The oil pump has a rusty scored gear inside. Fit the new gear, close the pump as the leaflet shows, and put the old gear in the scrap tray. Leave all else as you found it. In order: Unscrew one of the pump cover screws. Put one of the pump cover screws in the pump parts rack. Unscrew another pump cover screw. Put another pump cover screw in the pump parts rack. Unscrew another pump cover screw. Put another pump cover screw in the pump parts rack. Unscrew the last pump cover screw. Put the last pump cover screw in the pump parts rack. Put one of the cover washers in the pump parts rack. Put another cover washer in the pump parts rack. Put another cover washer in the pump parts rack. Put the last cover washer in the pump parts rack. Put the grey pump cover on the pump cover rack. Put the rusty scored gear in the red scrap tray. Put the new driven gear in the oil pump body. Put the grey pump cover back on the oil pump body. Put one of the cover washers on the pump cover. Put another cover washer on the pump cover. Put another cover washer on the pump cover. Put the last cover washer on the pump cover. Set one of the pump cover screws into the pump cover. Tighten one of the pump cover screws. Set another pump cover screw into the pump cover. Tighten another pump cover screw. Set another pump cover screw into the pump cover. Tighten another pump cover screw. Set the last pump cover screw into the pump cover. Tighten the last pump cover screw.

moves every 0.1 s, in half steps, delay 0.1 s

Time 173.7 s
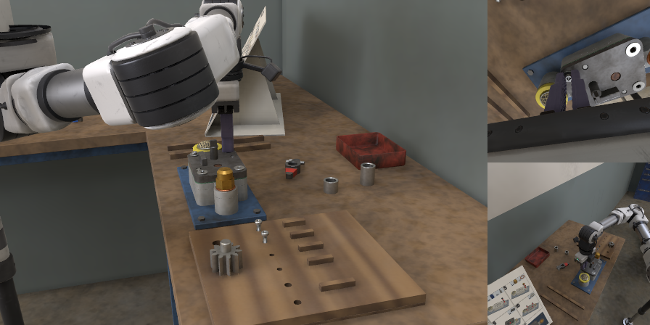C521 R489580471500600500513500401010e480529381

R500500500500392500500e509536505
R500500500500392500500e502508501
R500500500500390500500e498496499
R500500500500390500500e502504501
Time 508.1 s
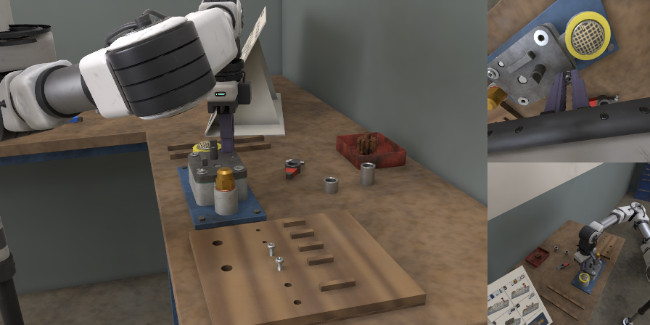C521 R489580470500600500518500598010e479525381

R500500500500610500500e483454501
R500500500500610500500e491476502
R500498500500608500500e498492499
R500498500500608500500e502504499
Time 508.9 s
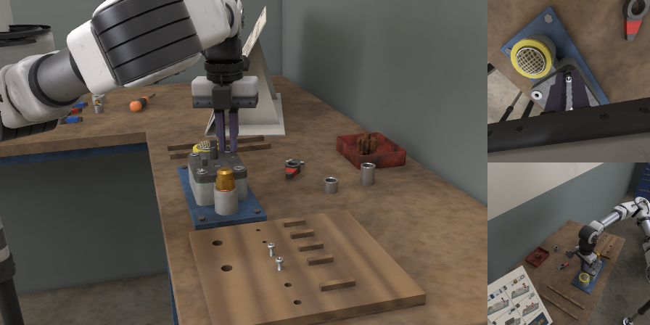C521 R489580470500600500598500479010e476517381

R500500500500610500500e500502500
R500500500500610500500e498498499
R500500500500608500500e502510499
R500500500500608500500e500500500
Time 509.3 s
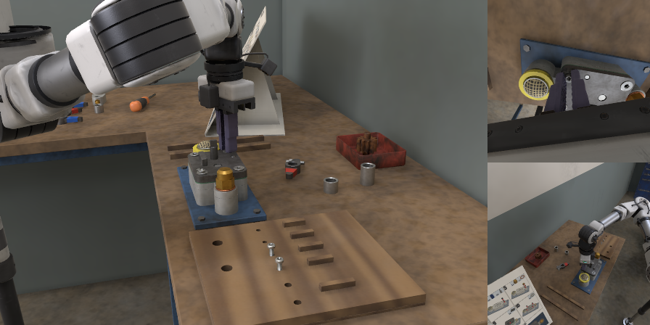C521 R489580471500600500553500415010e475517381

R500500500500610500500e502502501
R500500500500610500500e500498500
R500500500500610500500e498492501
R500500500500608500500e500500500
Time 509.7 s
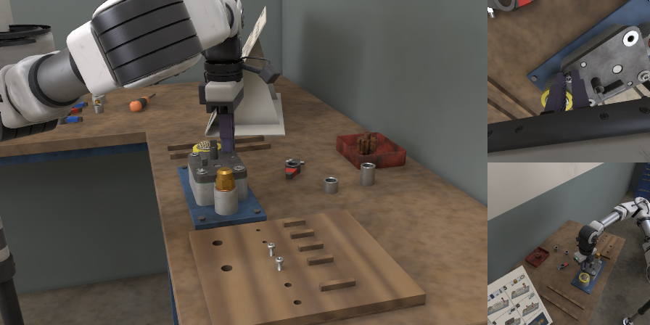C521 R489580471500600500476500403010e476517381

R500500500500598500500e498496499
R500500500500584500500e493484502
R500500500500564500500e498496499
R500500500500542500500e507518498
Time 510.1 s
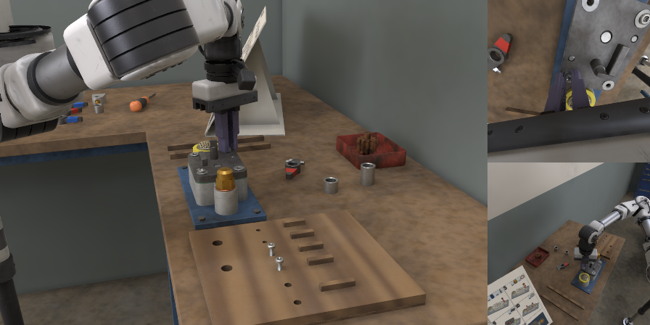C521 R489580471500600500421500439010e475515381

R500500500500522500500e509520498
hold
hold
hold
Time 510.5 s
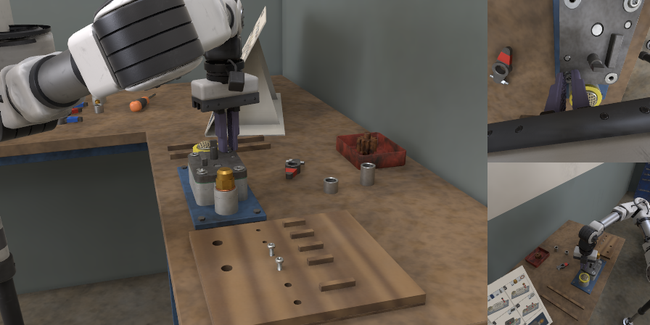C521 R489580471500600500413500451010e476518381

R500500500500500500514
R500500500500500500508
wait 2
R500500500500494500500
R500500500500482500500
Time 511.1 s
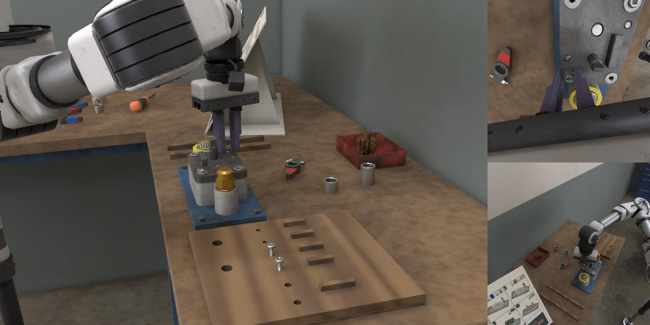C521 R489580471500600500413500451018e476518381

R500500500500464500500
R501500498500444500500
R500500500500422500500
R500502500500404500500
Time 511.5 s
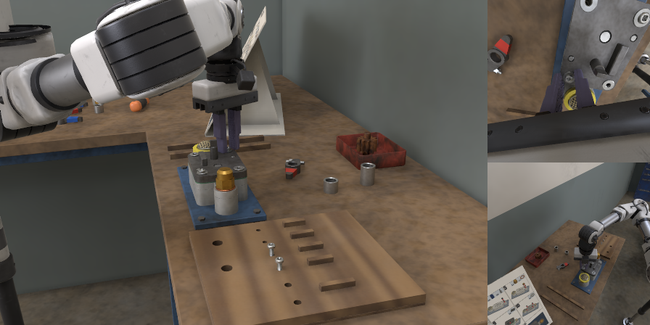C521 R489580470500600500428500431018e477520381

R500502500500394500500e516544502
R500500500500392500500e514546502
R500500500500390500500e512542503
R500500500500390500500e512538503
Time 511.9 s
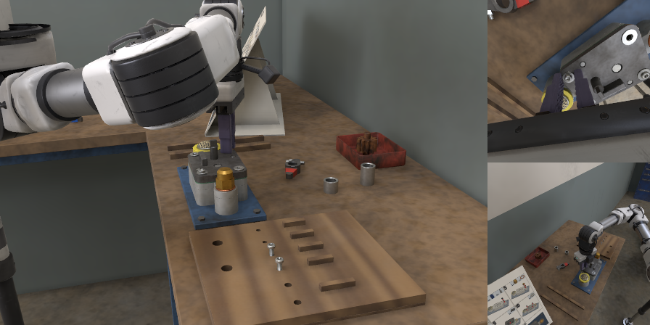C521 R489580471500600500493500400018e480529381

R499500502500390500500e511534505
R500500500500392500500e502506501
R501502498500392500500e498496499
R500500500500390500500
